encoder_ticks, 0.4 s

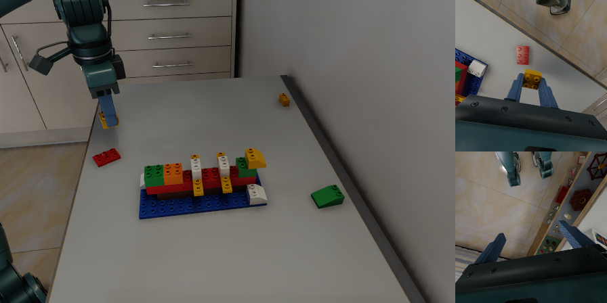R joints 114 17 -68 94 -63 115 -92, 351 -34 285, 0 0 -100, 0 100 0, 110. L joints 63 113 -56 124 104 -92 89, 256 463 92, 0 0 -100, -96 27 0, 30. Torso joints 257. Base. Camera 799 272 463, -54 52 -66, 68 73 2
3342,2240,1275,3119,1335,3356,1001,110,2761,3332,1414,3462,3226,1007,3061,30,257,0,0,2048

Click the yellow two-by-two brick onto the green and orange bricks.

3342,2240,1275,3119,1335,3356,1001,110,2734,3112,1530,3323,3155,875,3020,21,257,0,0,2048
